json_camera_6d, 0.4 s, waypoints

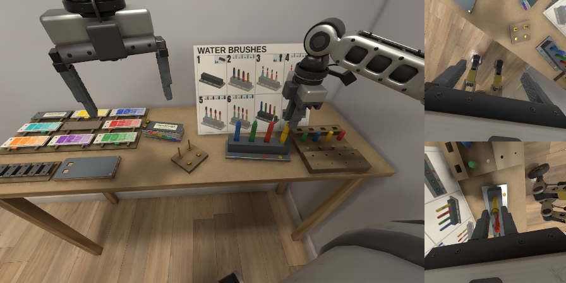R 224 -60 498, 0 71 71, 6 70 -71, 24. L -135 -71 291, 0 71 71, 91 -29 29, 110. Camera 448, 0 -71 -71
{"right": {"position": [0.224, -0.060, 0.498], "rotation": [0.998, -0.044, 0.046, 0.063, 0.704, -0.707], "gripper": 0.024}, "left": {"position": [-0.135, -0.071, 0.291], "rotation": [-0.410, -0.644, 0.646, 0.912, -0.290, 0.290], "gripper": 0.110}}

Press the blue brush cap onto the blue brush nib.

{"right": {"position": [0.248, -0.075, 0.493], "rotation": [0.935, -0.249, 0.253, 0.355, 0.660, -0.662], "gripper": 0.024}, "left": {"position": [-0.134, -0.071, 0.292], "rotation": [-0.411, -0.644, 0.645, 0.912, -0.290, 0.291], "gripper": 0.110}}
